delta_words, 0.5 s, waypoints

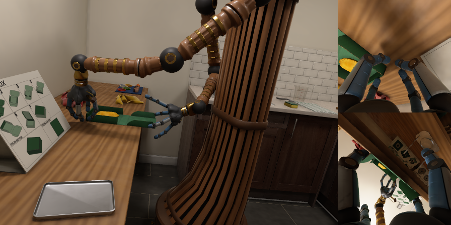R -45 440 1321, -92 39 -3, 3 -1 -100, 175, tips 0 -101 179, 105 0 182, 0 94 180, -144 0 159. L -388 414 1167, -1 97 22, 2 22 -97, 79, tips 0 15 180, 30 0 179, -2 -83 180, -30 0 179. Camera 1297, 4 28 96, 99 -13 0

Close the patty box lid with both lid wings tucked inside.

R left 4 up 20 away 2 tipaway 0 close 16t500503501i500500500m500494501r501500500 L right 1 down 4 tipnear 1 close 3t500500500i499500500m499503500r500500500
